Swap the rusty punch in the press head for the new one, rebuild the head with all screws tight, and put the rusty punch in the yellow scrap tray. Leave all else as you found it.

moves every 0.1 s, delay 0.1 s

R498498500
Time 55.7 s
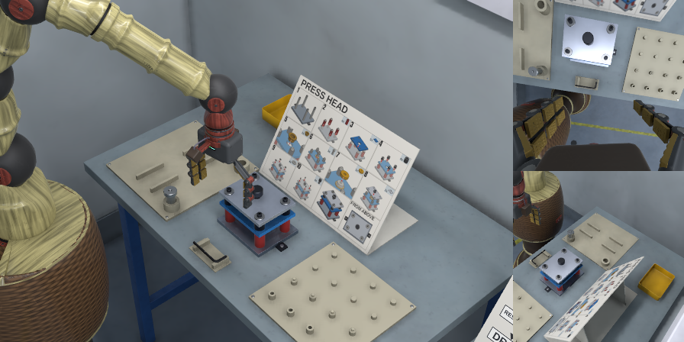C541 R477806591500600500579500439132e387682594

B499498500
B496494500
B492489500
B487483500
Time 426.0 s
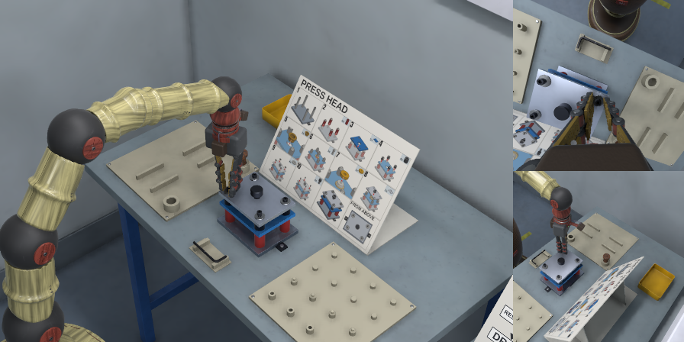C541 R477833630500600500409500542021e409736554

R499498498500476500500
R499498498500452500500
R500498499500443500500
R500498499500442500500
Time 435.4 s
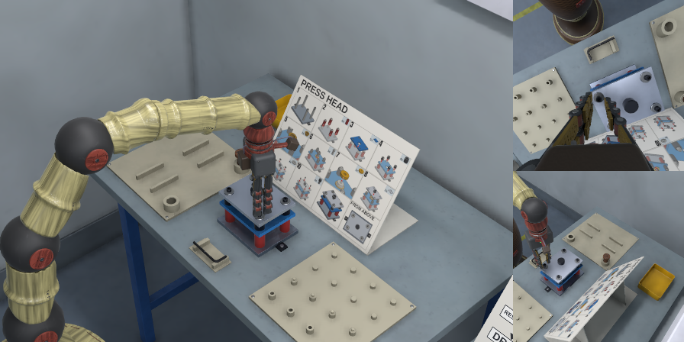C541 R497828607500600500467500594025e414735546

hold
R498498500
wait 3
R499504500
R499508500
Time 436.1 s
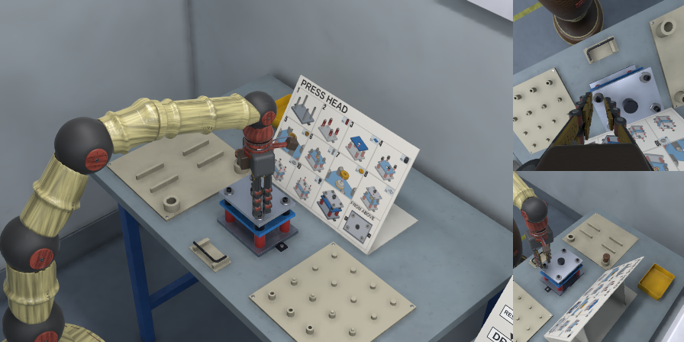C541 R497828607500600500467500595025e414735546

R499509500
R499506499
hold
R499499499
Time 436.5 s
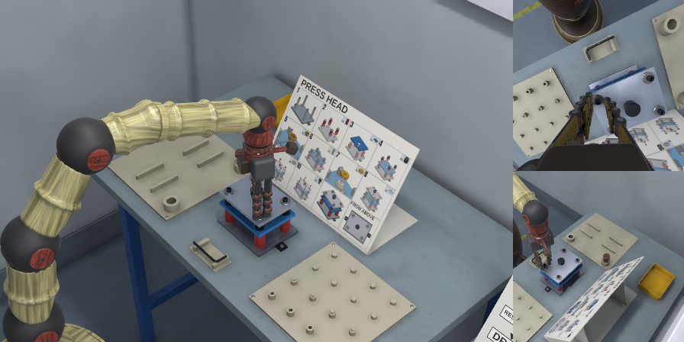C541 R497832607500600500467500595025e415736546

hold
R499499500500500500483
hold
R499498499
hold
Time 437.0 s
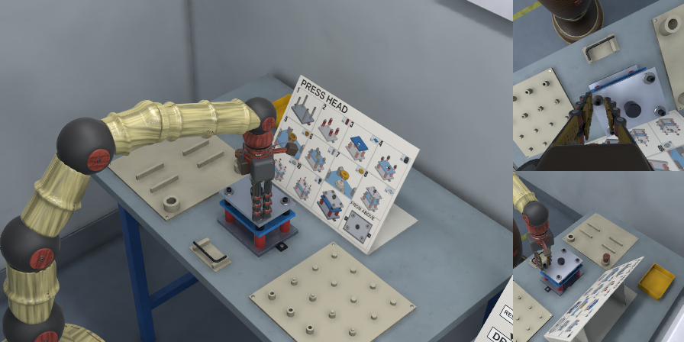C541 R497832607500600500467500595025e415736546

hold
hold
hold
hold
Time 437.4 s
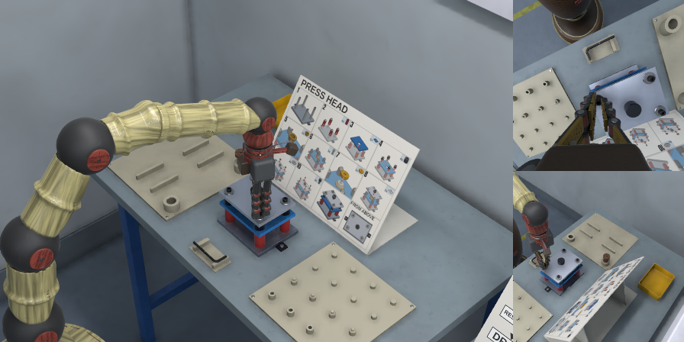C541 R497832607500600500467500595010e415736546

hold
R499499499500500500497
hold
hold
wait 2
